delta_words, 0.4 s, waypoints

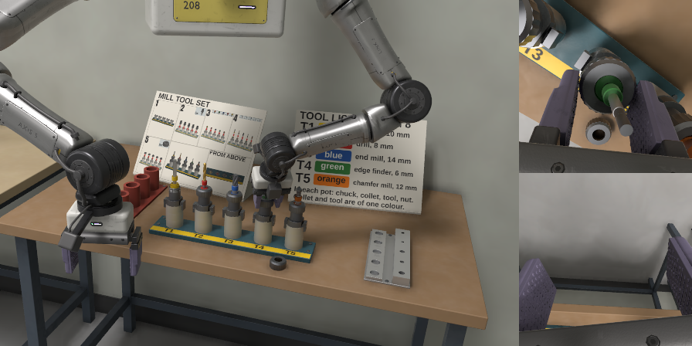R -230 496 781, 0 100 0, -100 0 -2, 94. L 55 596 1277, -8 92 39, 98 0 21, 43. Base. Camera 736, 2 38 93, 100 -6 0

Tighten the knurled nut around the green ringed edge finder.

R right 0 L left 9 down 1 away 3 cw 52 close 9 B500500500
